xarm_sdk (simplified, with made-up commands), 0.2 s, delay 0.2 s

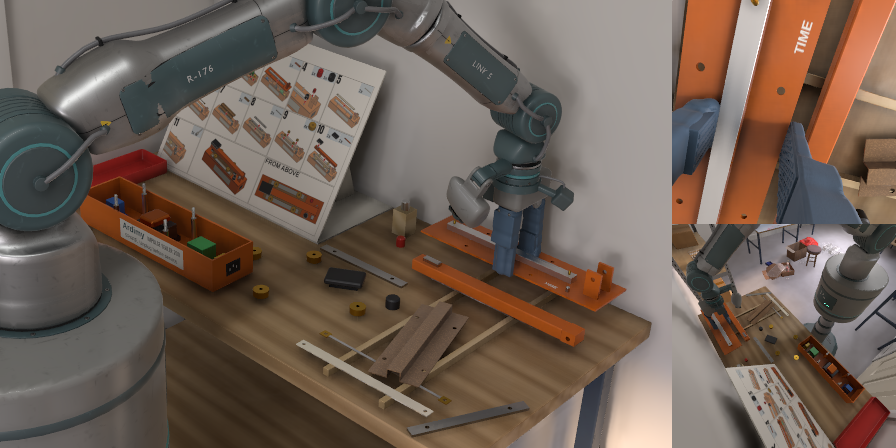R 727 -112 64, 0 0 -100, -99 -12 0, 50. Base. Camera -418 -1043 895, 58 67 -47, 77 -64 4
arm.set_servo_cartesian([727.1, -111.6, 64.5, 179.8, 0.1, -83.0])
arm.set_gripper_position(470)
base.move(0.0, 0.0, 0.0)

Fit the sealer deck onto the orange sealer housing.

arm.set_servo_cartesian([716.9, -108.5, 68.0, 180.0, 0.1, -83.0])
arm.set_gripper_position(383)
